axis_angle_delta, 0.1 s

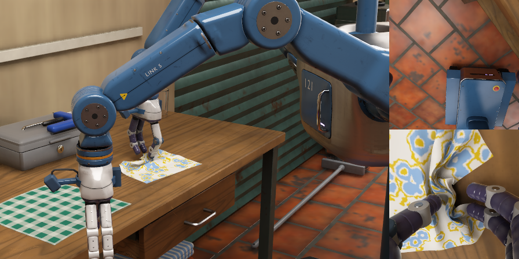R 492 -347 34, 3 -4 -100, 52 -85 5, 25, tips 0 -22 146, 12 21 146, -12 21 147. L 660 225 70, 0 0 -100, 0 -100 0, 126, tips 0 75 145, 12 -74 147, -12 -74 147. Camera 717 1200 567, -21 -93 -29, -98 22 1

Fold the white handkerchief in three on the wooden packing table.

right position: 0.3 0.0 2.0; rotation: 0.38 0.03 -0.92 2.0; gripper: 1.5; thumb: 0.0 0.6 0.0; index: 0.0 -0.3 0.0; middle: 0.0 -0.5 0.0
left position: 0.0 0.0 0.0; rotation: -0.03 -1.00 -0.01 0.1
